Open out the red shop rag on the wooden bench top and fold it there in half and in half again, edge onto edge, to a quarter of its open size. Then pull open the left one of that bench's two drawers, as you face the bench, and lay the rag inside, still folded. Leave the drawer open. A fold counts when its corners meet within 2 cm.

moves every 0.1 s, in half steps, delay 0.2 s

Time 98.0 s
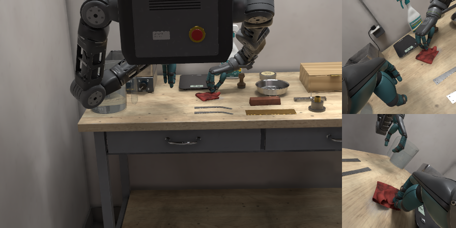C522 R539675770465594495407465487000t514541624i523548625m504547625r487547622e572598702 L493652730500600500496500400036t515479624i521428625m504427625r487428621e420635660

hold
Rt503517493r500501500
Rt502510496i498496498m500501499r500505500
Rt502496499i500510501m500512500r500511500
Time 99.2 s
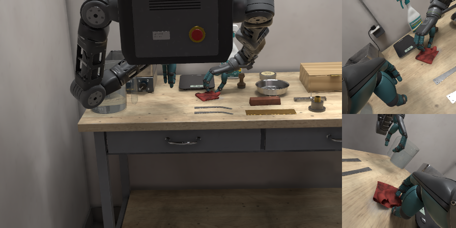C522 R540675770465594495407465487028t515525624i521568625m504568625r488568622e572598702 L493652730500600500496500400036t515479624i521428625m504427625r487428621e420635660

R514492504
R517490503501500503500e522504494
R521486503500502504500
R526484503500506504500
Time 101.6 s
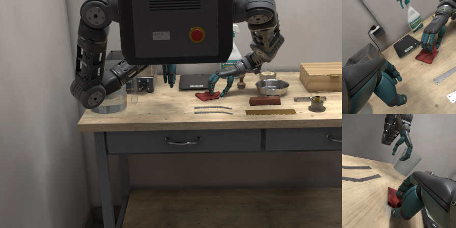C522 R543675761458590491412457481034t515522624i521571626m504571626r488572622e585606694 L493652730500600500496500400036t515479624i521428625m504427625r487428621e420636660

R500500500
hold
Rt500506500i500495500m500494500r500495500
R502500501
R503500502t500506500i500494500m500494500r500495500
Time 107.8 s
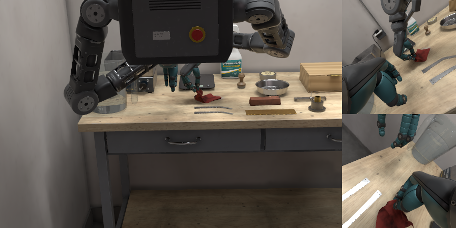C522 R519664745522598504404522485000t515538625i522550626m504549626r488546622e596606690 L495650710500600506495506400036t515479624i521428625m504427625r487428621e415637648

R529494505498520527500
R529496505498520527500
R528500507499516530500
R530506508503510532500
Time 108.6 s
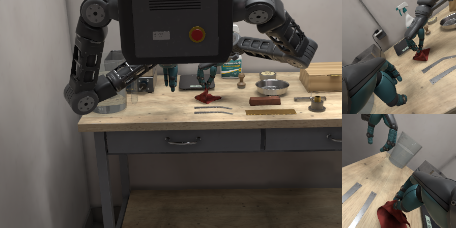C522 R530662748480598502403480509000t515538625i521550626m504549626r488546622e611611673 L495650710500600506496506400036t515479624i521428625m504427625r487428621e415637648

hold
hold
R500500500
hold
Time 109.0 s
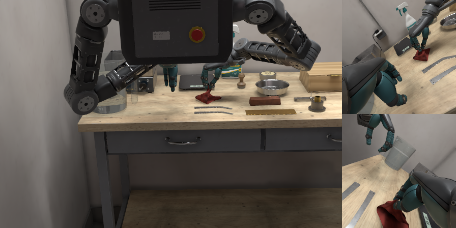C522 R533663748471596503405471511000t514538625i521550626m504549626r488546622e612612670 L495650710500600506496506400036t515479624i521428625m504427625r487428621e415637649

R502502501500498500500
R510508506501490503500
R519516511501484505500
R521520515500480507500
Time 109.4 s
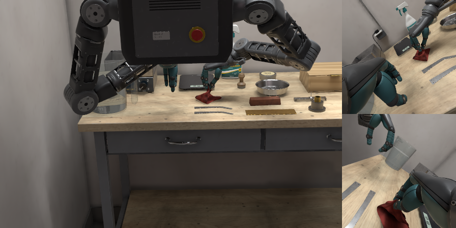C522 R533664748471596503405471510000t514538625i521550626m504549626r488546622e612612670 L495650710500600506496506400036t515479624i521428625m504427625r487428621e415637649

R522520513500478507500
R521520512499476506500
R521520512500476504500
R521518512499478502500
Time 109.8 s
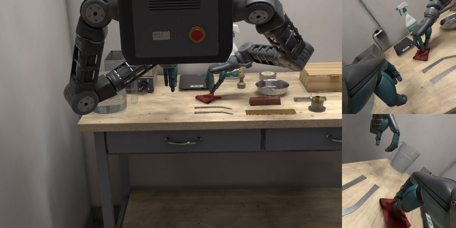C522 R538668751466594498406466495000t514538625i521550626m504549626r488546622e607613674 L495650710500600506496506400036t515479624i521428625m504427625r487428621e415637649

R519518511500476500500
R517518510501474498500
R513516510501472498500
R511512509499470497500
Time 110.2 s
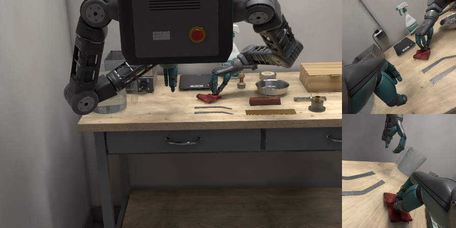C522 R542672753465593492409464478000t514538625i521550626m504549626r488546622e599612682 L495650710500600506496506400036t515479624i521428625m504427625r487428621e415637649

R509510508498470499500
R506506506500480500500
R502502501
hold
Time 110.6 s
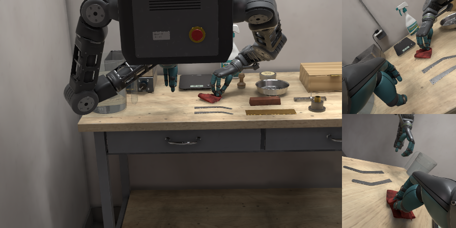C522 R544674755468593485416464460000t514538625i521550626m504549626r488546622e587606693 L495650710500600506496506400036t515479624i521428625m504427625r487428621e416637649

R501502498499500497500
hold
R499498502501498498500
R498494503503490495500
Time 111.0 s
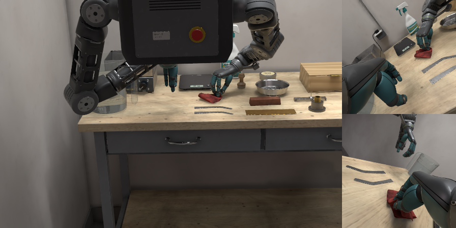C522 R544674755469594484416465458000t514538625i521550626m504549626r488546622e585605695 L495650710500600506496506400036t515479624i521428625m504427625r487428621e415637649

R493488505505480491500
R491486508506474490500
R494492506506474490500
R496500507509480489500
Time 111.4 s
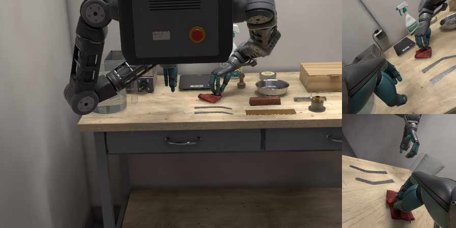C522 R544673755474595484419470449000t514538625i521550626m504549626r488546622e582603697 L495650710500600506496506400036t515479624i521428625m504427625r487428621e415637649

R499506506509484489500
R499510506509486489500
R498510508510488490500
R500506504507492492500
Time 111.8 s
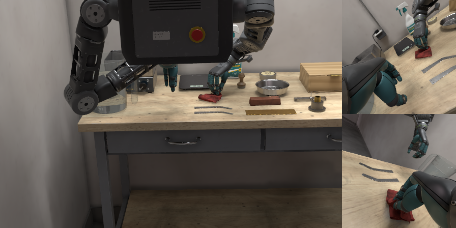C522 R544673757484598487426479436000t514538625i522550626m504549626r488546622e575599701 L495650710500600506496506400036t515479624i521428625m504427625r487428621e415637649

hold
hold
hold
R492492498505488496500
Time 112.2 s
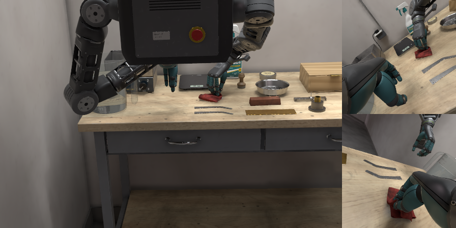C522 R544674758489599490428485432000t514538625i522550626m504549626r488546622e573598701 L495650710500600506496506400036t515479624i521428625m504427625r487428621e415637649

R485482494509474492500
R483480493512468491500
R487486495512468491500
R488496500511466493500
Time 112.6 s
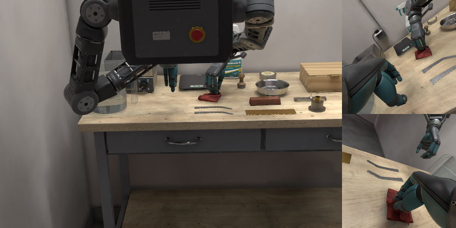C522 R542672757494600493437491423000t514538625i522550626m504549626r488546622e575599701 L495650710500600506496506400036t515479624i521428625m504427625r487428621e415637649

R488504505510468494500
R492510507505476496500
R499512506501486498500
R505514507499496502500
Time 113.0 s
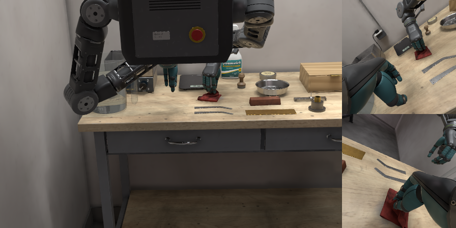C522 R539672758500600501456501410000t514538625i522550626m504549626r488546622e574598702 L495650710500600506496506400036t515479624i521428625m504427625r487428621e415637649

R509514505496502502500
hold
hold
hold
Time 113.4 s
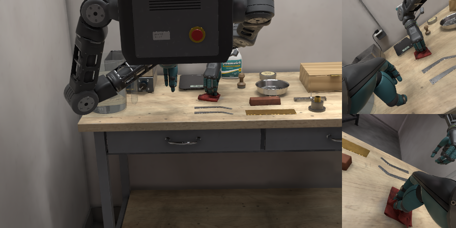C522 R541674759499600499459499409000t514538625i522550626m504549626r488546622e565596703 L495650710500600506496506400036t515479624i521428625m504427625r487428621e415637649

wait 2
Rr500501500
Rt502512496i499496498m500499498r499505500
Rt501499498i500507500m500510499r500510500
Rt501490499i499514500m500517500r499521502
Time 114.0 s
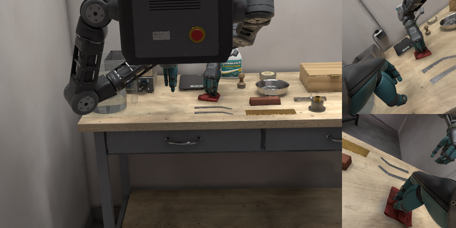C522 R541674759499600499459499409000t514538625i522550626m504549626r488547622e565595703 L495650710500600506496506400036t515479624i521428625m504427625r487428621e415637649

Rt501488500i500519501m501515500r500516501
Rt500489501i500512500m500510500r500510499
Rt500495500i500504499
Rt500499500
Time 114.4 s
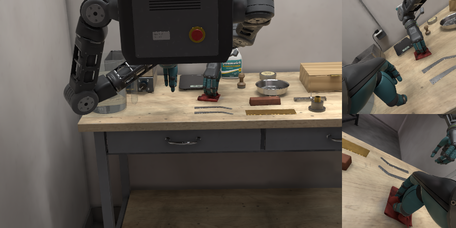C522 R541674759499600499459499409016t515532624i521562626m504563626r487564623e565595703 L495650710500600506496506400036t515479624i521428625m504427625r487428621e415637649

Ri500499500
hold
hold
R502500504504502498500
R505498507506502497500
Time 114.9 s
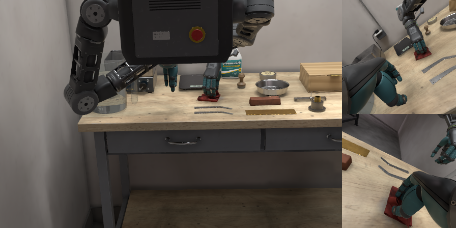C522 R541674759499600499459499409025t515527625i521567626m504567625r487566621e565595703 L495650710500600506496506400036t515479624i521428625m504427625r487428621e415637649

R506498510509500496500
R506498510509500496500
R504498509509500496500
R507498508509500496500
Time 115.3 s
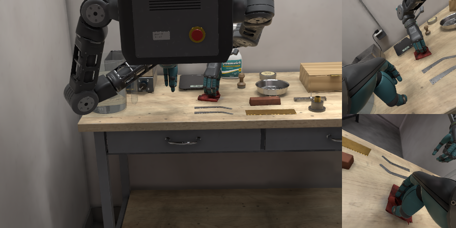C522 R542674761502600504458505409025t515527625i521567626m504567625r487566621e568596703 L495650710500600506496506400036t515479624i521428625m504427625r487428621e415637649

R506498510509500496500e521494500
R505498512512500495500
R505498515516500493500
R505500515519500490500
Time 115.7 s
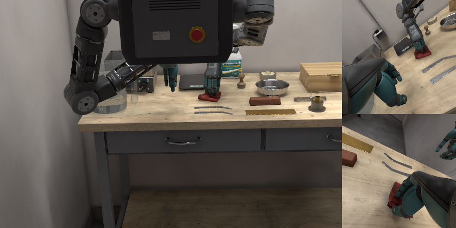C522 R543674763505599511458513410025t515527625i521567626m504567625r487566621e573596703 L495650710500600506496506400036t515479624i521428625m504427625r487428621e415637649

R505500515522500490500 L500500500
R507500516524502491500
R507500516521502491500
R506498517518504492500
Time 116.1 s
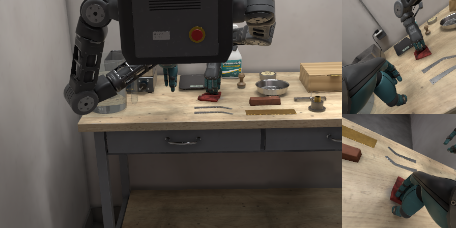C522 R544673767512596526460529413025t515527625i521567626m504567625r487566621e580596701 L495650710500600506496506400036t515479624i521428625m504427625r487428621e415637649

R504490514516504493500
R500482507510504494500
R495472497501504498500
R487464486494504503500
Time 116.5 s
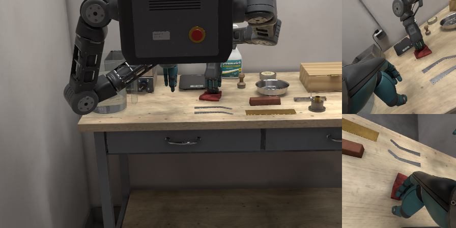C522 R546672770519591538460542419025t515527625i521567626m504567625r487566621e585596700 L495650710500600506496506400036t515479624i521428625m504427625r487428621e415637649

R486458480493504505500
R486460480493504505500
R491476488494502503500
R496492495
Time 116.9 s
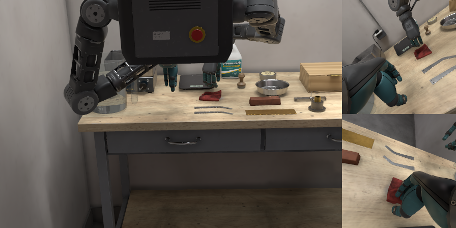C522 R543664767518592534456539419025t515527625i521567626m504567625r487566621e588595700 L495650710500600506496506400036t515479624i521428625m504427625r487428621e415637649

hold
hold
R495520504494496487500
R489538507487490474500
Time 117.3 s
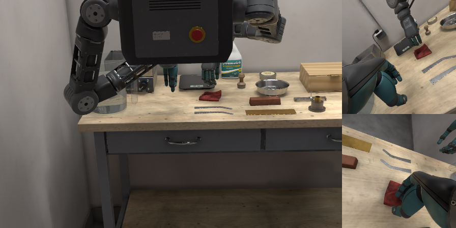C522 R542662766518593532456537418025t515527625i521567626m504567625r487566621e589594700 L495650710500600506496506400036t515479624i521428625m504427625r487428621e415637649

R484542507487490474500
R490536506490492481500
R498528503495496488500
R497522505
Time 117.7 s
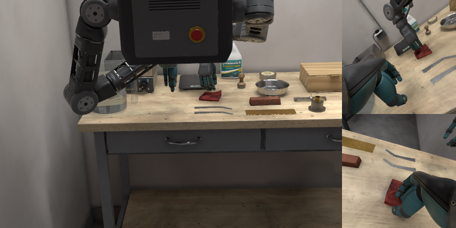C522 R541669767530592526466536413025t515527625i521567626m504567625r487566621e575594703 L495650710500600506496506400036t515479624i521428625m504427625r487428621e416637649

R496516507
R492510509
R491504511
R490500513
